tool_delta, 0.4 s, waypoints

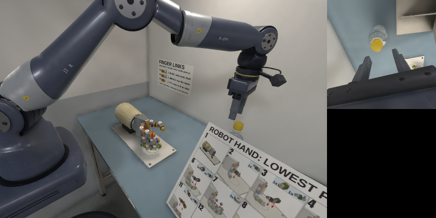R 254 235 442, 0 100 1, -70 0 -72, 50. Base. Camera 500, 1 46 89, 100 -3 0

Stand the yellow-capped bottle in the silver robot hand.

R519494503501501499499 B500501500
